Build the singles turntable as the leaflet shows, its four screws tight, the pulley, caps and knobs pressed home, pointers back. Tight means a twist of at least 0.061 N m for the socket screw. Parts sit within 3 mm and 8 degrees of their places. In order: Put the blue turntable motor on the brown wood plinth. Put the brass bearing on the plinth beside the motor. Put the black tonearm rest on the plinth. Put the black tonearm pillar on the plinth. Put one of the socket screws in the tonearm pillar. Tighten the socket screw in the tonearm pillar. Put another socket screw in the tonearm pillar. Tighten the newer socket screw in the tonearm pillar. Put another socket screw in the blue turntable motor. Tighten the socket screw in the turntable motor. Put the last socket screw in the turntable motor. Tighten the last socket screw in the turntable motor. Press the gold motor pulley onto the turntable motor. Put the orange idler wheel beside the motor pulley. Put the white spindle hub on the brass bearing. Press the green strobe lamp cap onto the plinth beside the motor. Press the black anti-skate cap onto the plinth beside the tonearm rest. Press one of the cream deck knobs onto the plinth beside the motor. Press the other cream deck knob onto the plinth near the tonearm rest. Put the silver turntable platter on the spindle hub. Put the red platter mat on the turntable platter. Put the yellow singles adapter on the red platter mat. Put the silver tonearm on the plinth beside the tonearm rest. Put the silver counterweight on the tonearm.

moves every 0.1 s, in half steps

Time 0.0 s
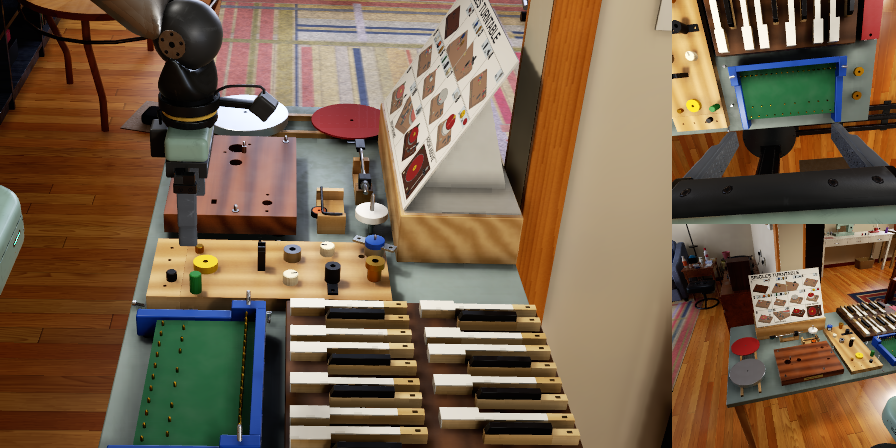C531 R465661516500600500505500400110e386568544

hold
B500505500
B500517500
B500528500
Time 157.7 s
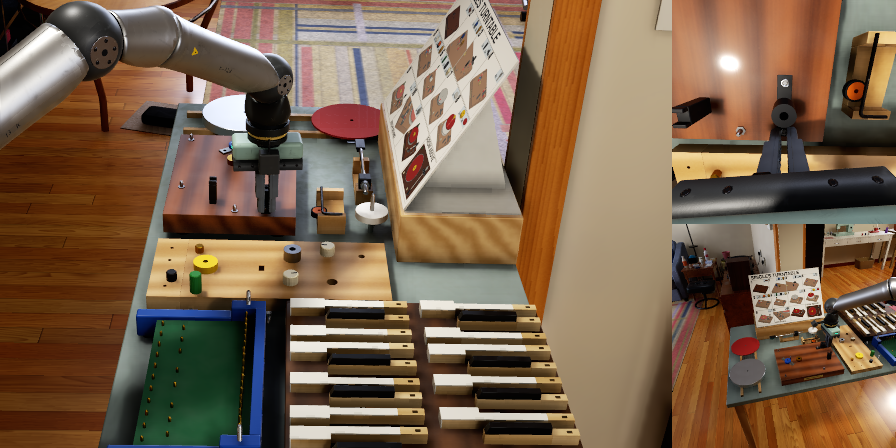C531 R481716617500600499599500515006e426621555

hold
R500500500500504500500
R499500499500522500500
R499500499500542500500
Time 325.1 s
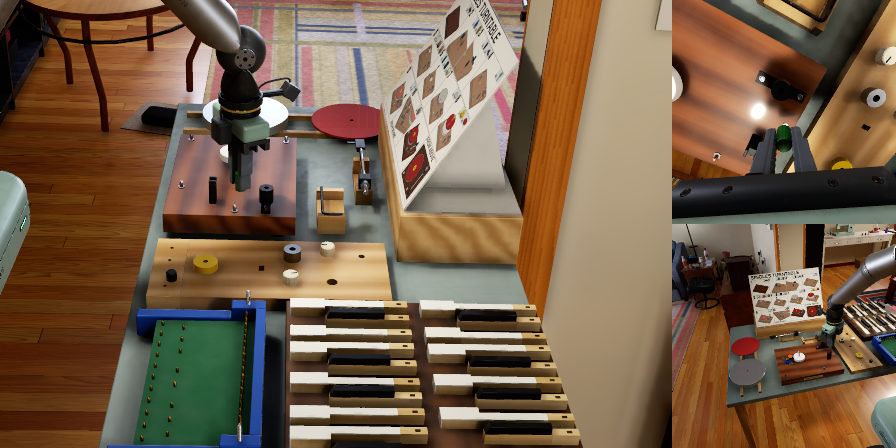C531 R471706622499600499555500417017e408585599

R525500609e509536554
R526500607
R525500606
R526496605
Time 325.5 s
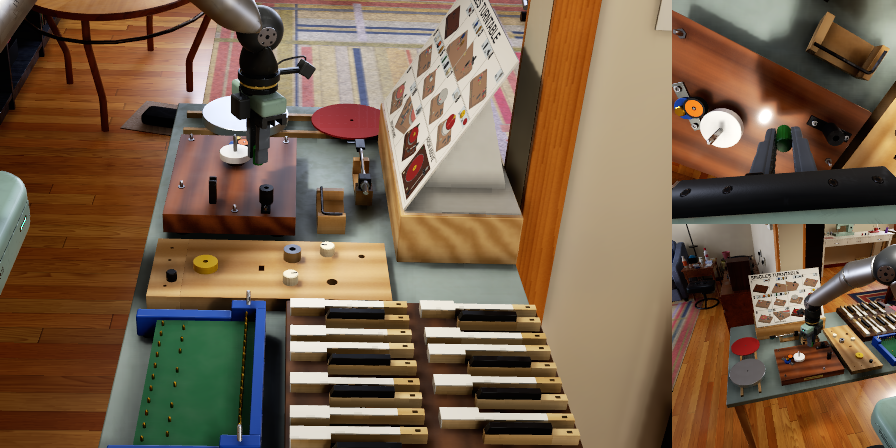C531 R476705645499600499555500416017e410593611

R526494607
R526496607
R526502607
R526506605
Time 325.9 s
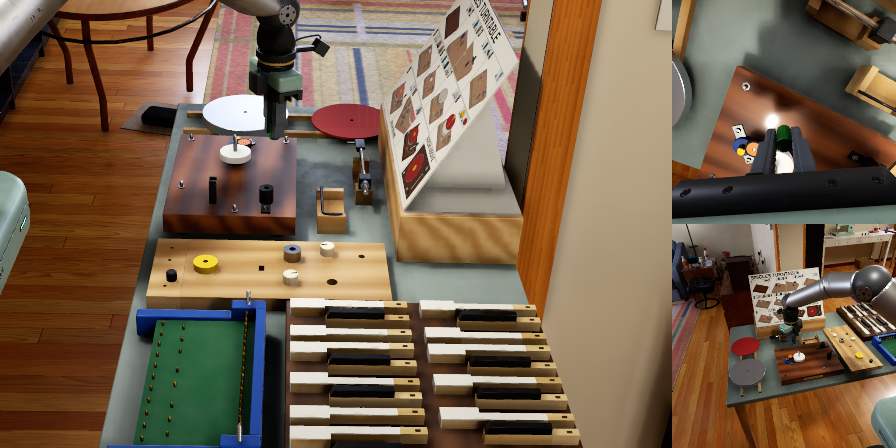C531 R482705669499600499555500416017e414606621

R525512597
R520518576
R514524545
R507522518
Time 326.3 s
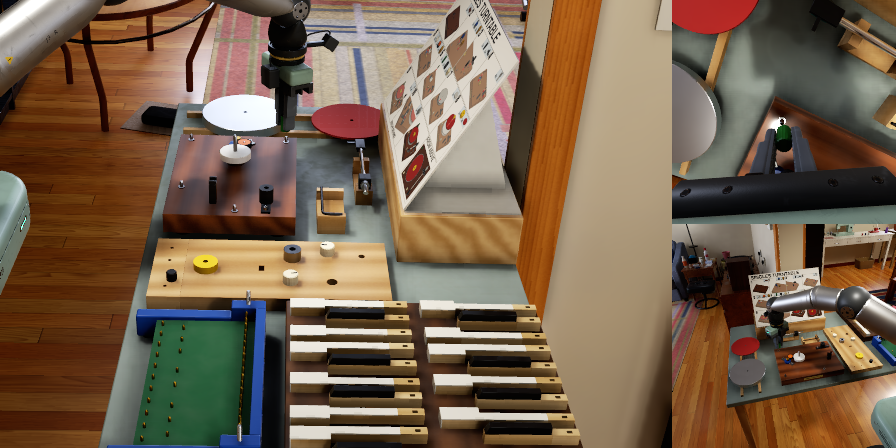C531 R486708682499600499555500417017e419622628

R503514506
R501506501
hold
hold
hold
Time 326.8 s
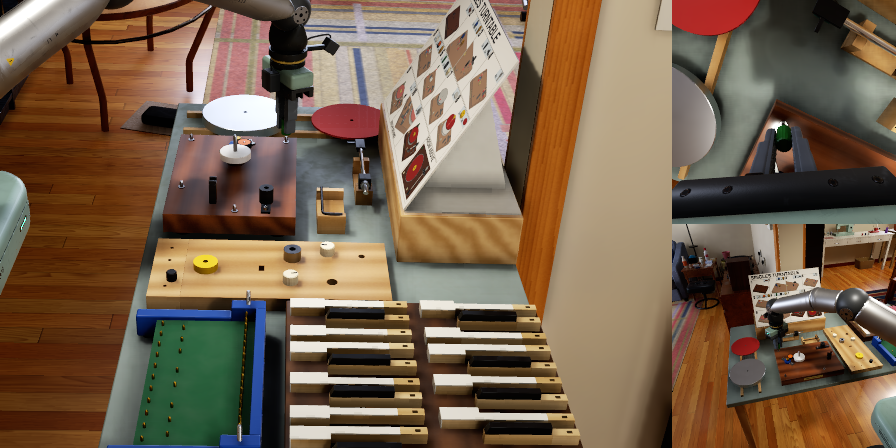C531 R486710683500600500555500417017e420623629

R500504500
R500508500
R500508500
R500506500
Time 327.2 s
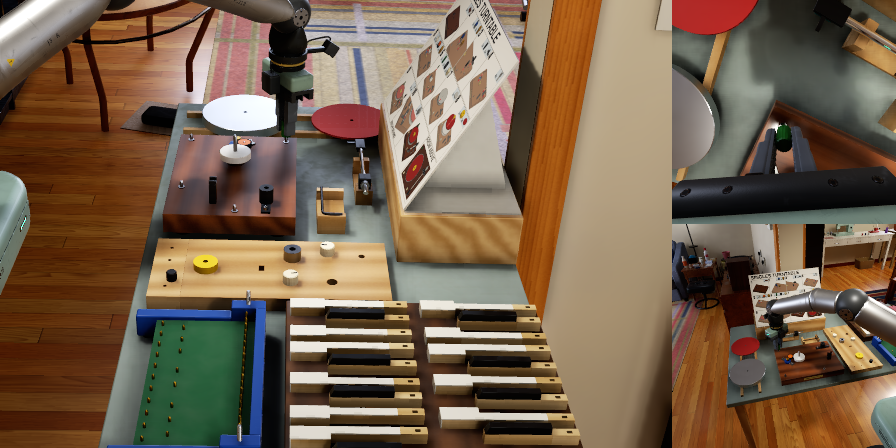C531 R486712683500600500555500417017e420624629

R500504500
R500504500
R500506500
R500506500
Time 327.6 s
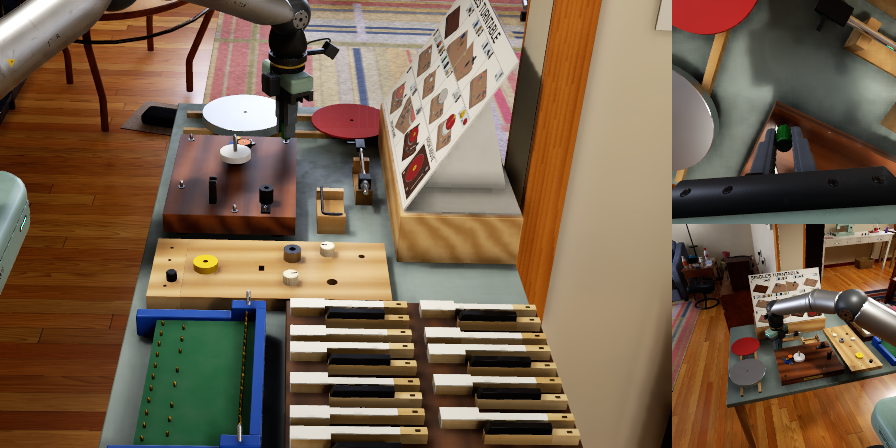C531 R486713683500600500555500417017e420624629

hold
hold
hold
R500506500499500501500
R500512500
